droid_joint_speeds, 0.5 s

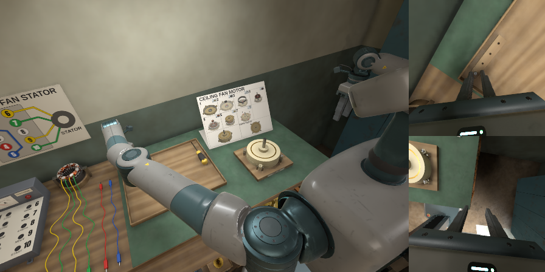R joints 99 85 -78 126 -77 106 -137, 398 -469 223, 0 0 -100, 0 -100 0, 52. L joints 84 32 -92 27 -89 81 -50, 795 501 30, 4 1 -100, -71 -70 -4, 22. Torso joints 652. Base. Camera -31 391 775, 72 -29 -63, -43 -90 -8

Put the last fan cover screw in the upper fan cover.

[0.00, 0.00, 0.00, 0.00, 0.00, 0.00, 0.00, 0.60, 0.00, -0.04, 0.01, -0.10, 0.01, 0.00, -0.06, 0.83, 0.000, 0.000, 0.000, 0.000]
